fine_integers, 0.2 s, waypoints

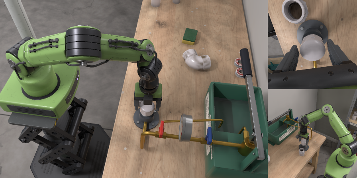R 449 -10 95, 0 0 -100, 100 10 0, 71. Camera 480 -538 914, -9 59 -80, 99 15 0
44942,-1014,9452,21102,23254,-12,7119

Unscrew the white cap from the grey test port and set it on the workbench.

44921,-1014,9360,26152,17400,-55,7118
